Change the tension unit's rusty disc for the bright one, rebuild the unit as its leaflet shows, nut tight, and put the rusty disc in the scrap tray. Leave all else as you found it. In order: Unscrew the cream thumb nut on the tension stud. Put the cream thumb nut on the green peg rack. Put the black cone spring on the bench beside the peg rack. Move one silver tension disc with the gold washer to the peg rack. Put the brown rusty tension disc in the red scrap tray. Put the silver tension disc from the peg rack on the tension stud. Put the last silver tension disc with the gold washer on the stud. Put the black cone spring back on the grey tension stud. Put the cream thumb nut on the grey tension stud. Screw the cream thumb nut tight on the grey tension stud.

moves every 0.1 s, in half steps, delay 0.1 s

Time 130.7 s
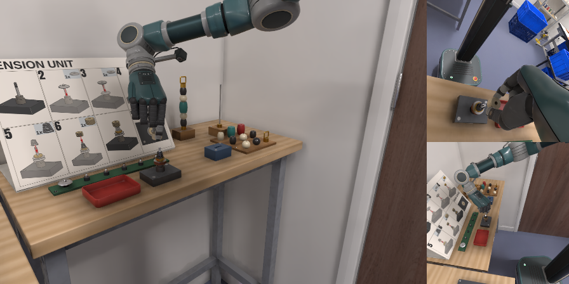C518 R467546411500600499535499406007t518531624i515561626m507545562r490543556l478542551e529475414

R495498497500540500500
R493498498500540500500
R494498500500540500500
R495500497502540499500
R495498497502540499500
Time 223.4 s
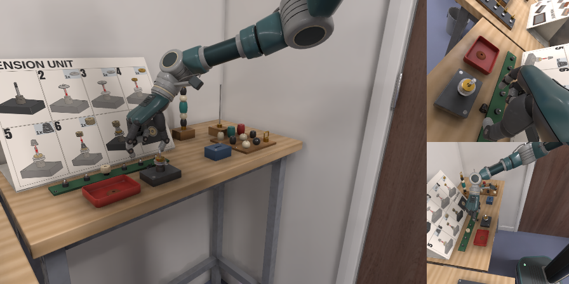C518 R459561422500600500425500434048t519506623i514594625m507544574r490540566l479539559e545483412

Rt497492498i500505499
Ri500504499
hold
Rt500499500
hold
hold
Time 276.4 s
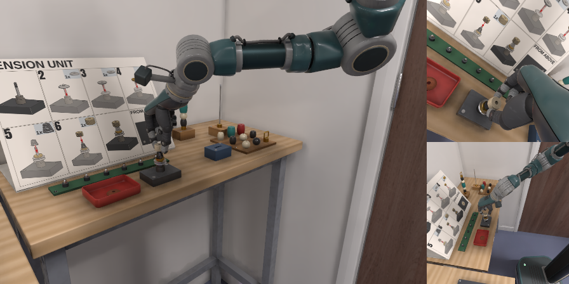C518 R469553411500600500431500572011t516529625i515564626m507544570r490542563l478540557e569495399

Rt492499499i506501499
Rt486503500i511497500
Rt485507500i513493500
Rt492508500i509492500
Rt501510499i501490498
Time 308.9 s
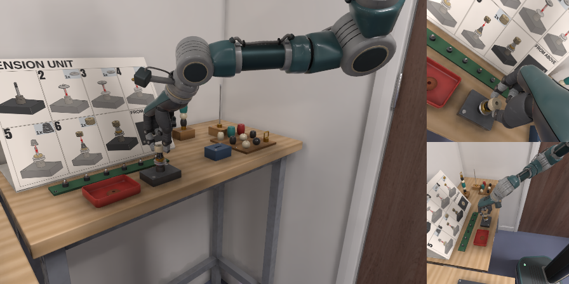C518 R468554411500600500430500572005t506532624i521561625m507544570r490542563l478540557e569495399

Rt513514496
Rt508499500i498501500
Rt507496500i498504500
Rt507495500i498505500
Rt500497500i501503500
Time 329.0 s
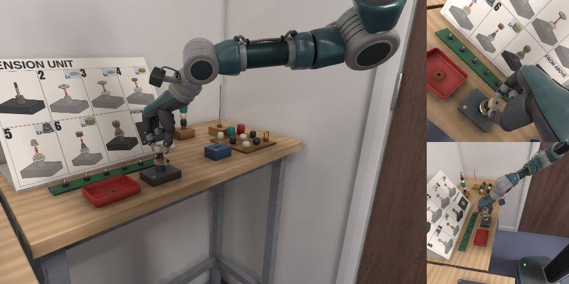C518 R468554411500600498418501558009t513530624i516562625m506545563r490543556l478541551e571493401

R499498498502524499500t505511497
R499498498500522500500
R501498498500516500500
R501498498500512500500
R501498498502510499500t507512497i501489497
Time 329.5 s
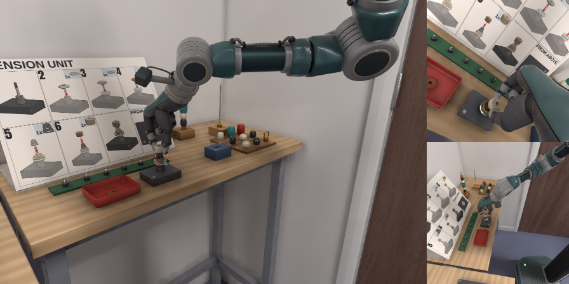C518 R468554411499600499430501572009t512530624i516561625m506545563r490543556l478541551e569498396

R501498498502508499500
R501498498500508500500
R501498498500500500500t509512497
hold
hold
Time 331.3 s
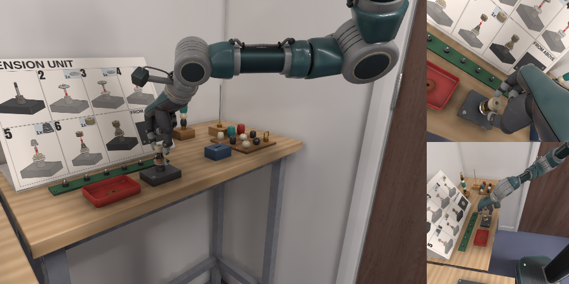C518 R468554411499600499434500575017t512525624i516568626m506545564r490542557l478541552e569499395

Rm500499507r500499506l501499505
Rt502500500m500500505
Rm500501504r500500504l500500503
Rm500500502l500500502
Rm500500502r500500502l500500502
hold
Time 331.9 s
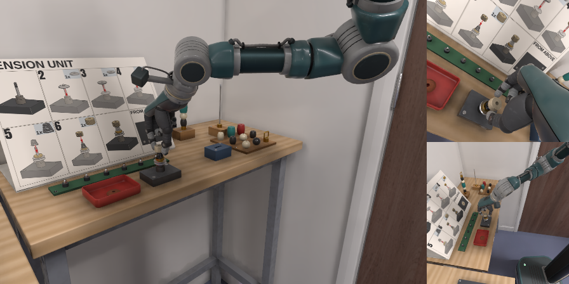C518 R468554411499600499434500575016t515525624i515568626m506543573r490540565l478540558e568499395

Rr500500501
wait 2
R499494498t500496501i500504500
R501490498t500491501i500510500
R501480498t500485500i500514500
R501474496t500483500i500517500
R499466496t500482500i500517500
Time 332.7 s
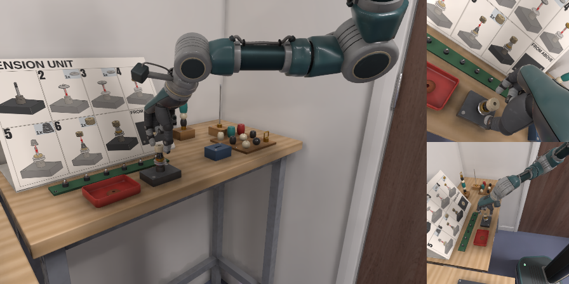C518 R468552411499600499434500575032t515514625i515580626m506543574r490540566l478540559e569498396

R503464495t500482500i500518500
R507458494t500483498i500514498
R514452492t500488498i500511498
R520446488
R527444486
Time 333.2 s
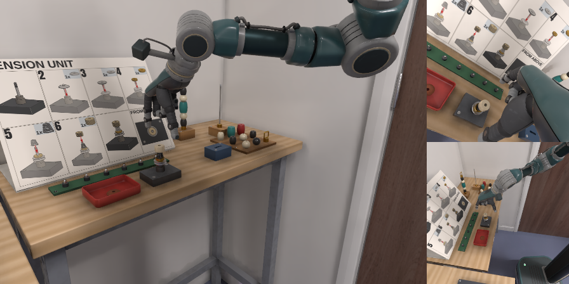C518 R469543410499600499434500575067t515491624i515602624m506543574r490540566l478540559e570496398

R532446481
R536448480
R535456478e530472517
R532462481
R527466484
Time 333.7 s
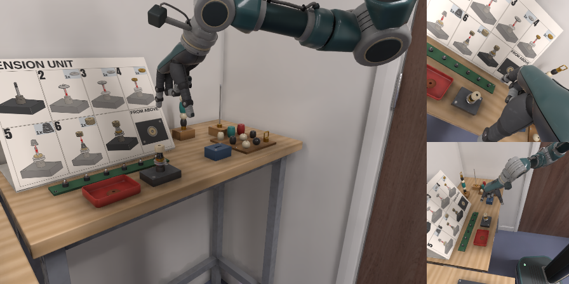C518 R478529406499600499434500575072t515488623i515605624m506543574r490540566l478540559e576491401

R523470485
R519476486
R516480489
R512484492
R508488492
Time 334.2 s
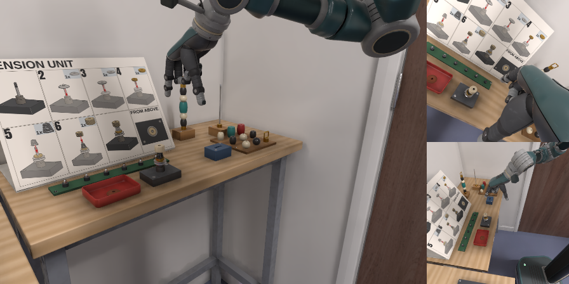C518 R483523404499600499434500575072t515488623i515605624m506543574r490540566l478540559e581486403

hold
hold
hold
hold
hold
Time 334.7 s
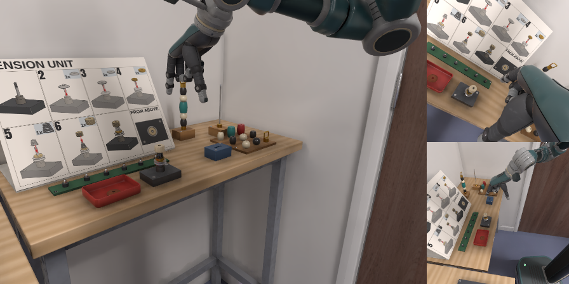C518 R484522403499600499434500575072t515488623i515605624m506543574r490540566l479540559e581486404

hold
hold
hold
hold
hold
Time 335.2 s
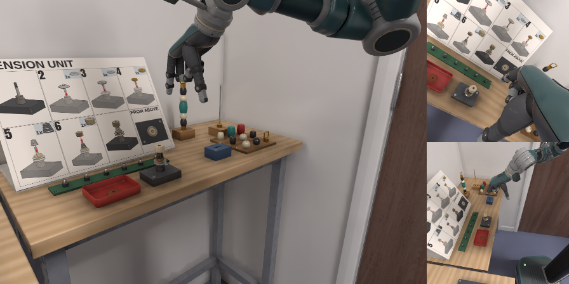C518 R484522403499600499434500575072t515488623i515605624m506543574r490540566l478540559e581486404

done
